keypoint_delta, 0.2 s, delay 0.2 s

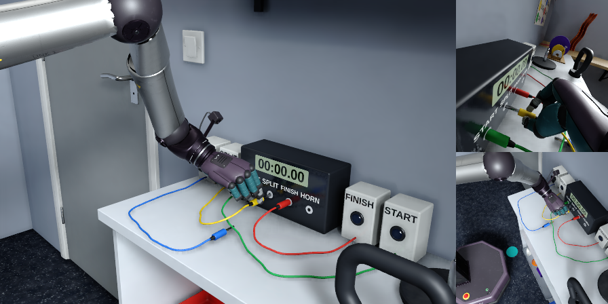R 61 417 920, 48 87 11, 67 -28 -69, 3, tips 16 33 124, 17 57 126, 7 45 64, -10 43 57, -22 41 52. Camera 469, 0 32 95, 100 0 0

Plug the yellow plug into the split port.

R503500503502500496496502503t501509497i501493498m500500499r500500500l500500500
